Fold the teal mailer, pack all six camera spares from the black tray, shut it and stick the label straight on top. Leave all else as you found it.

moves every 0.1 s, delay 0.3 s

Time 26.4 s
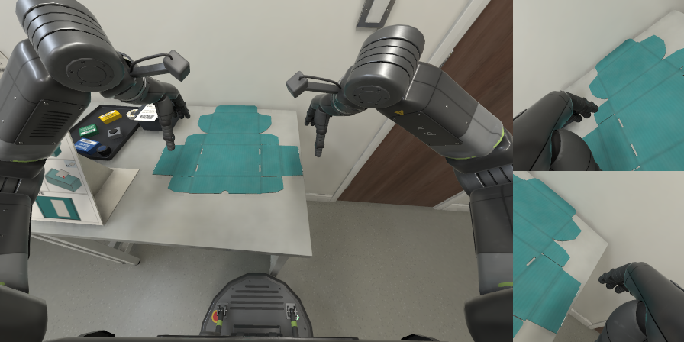C552 R537572336502600501500499600096t515488623i521606624m504606625r487607622l472604602e607557295 L454565335501600500500500400096t515512623i521394624m504394625r487393622l472396602e391559290

hold
hold
R499497499 L499497499
R500490498e503485496 L500490498e504497500
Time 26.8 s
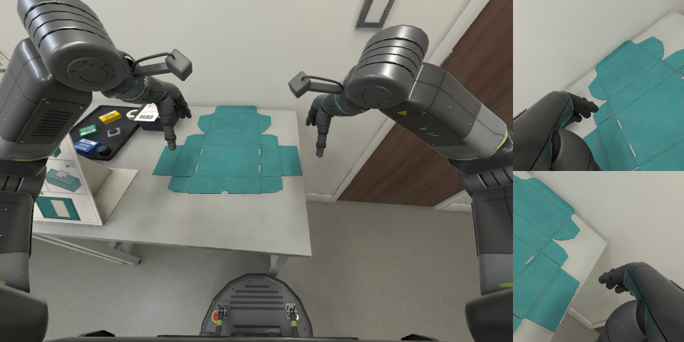C552 R537572336501600501500499600096t515488623i521606624m504606625r487607622l472604602e607557295 L455564334501600500500500400096t515512623i521394624m504394625r487393622l472396602e390559291

R501480497501500500500e505470492 L501480497501500500500e507491499
R501472497e505462490 L501473497e508485498
R500470498e502463492 L501471497e509483499
R500473500e501467493 L500473499e508482499
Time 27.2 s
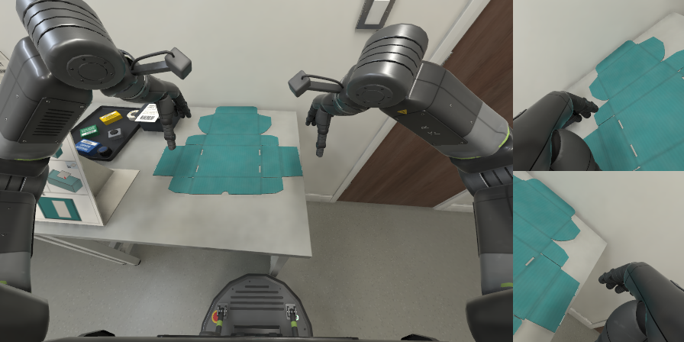C552 R537571337501600501500499600096t515488623i521606624m504606625r487607622l472604602e607557295 L455564335501600500500500400096t515512623i521394624m504394625r487393622l472396602e391560291

R500477501e501470493 L500476501e507484499
R500480500e501473494 L500480501e507486498
R500485500e502476493 L500486500e505490496
Re502487495 Le504497497
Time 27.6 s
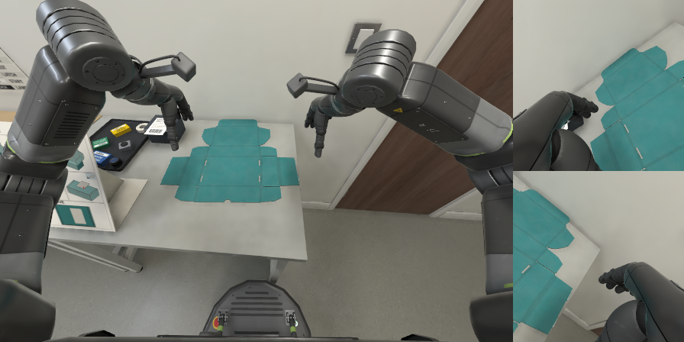C549 R537571342501600501500499600096t515488623i521606624m504606625r487607622l472604602e608551297 L455564340501600501500501400096t515512623i521394624m504394625r487393622l472396602e395564296

R500499499 L500499499
R500501499499500500500
L500498500500500500500
R500498499
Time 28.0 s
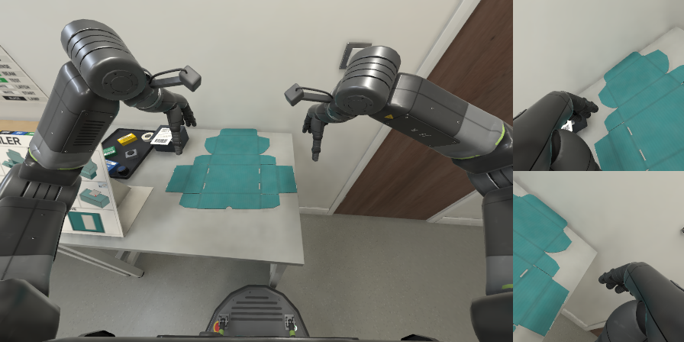C548 R537574345501600501500499600096t515488623i521606624m504606625r487607622l472604602e609551297 L455567343501600501500501400096t515512623i521394624m504394625r487393622l472396602e396568298

hold
Lt509495502i500496498m500499500
Lt540471500i501488494m500489498r500496499l500499499
Lt558440485i504472483m500473493r498485494l497496497
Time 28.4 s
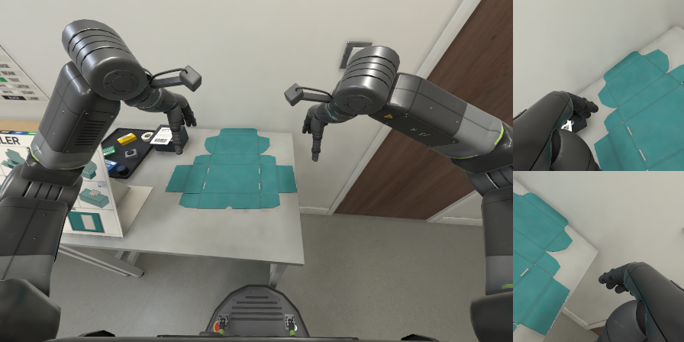C548 R537574345501600501500499600096t515488623i521606624m504606625r487607622l472604602e609551297 L455567343501600500500500400096t515512623i521394624m504394625r487393622l472396602e396568298

Lt547417465i505465474m500466486r497477489l493488491
Lt505414453i505472476m500472485r496474484l490482485
Lt482441465i502487487m500484489l491484485
Lt484474483i501495494m500491492l494490489
